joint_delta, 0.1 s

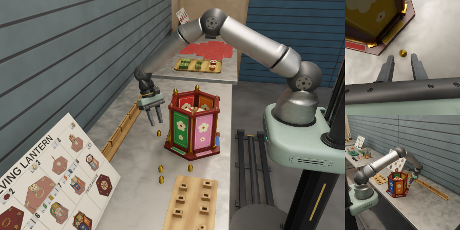R joints 11 59 10 76 5 66 -147, 596 2 885, -31 26 -91, 65 76 0, 32. Torso joints 594. Base. Camera 323 952 1514, 18 -84 -52, -98 -20 0

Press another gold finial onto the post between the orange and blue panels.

R499503502500500496498500 B500500500
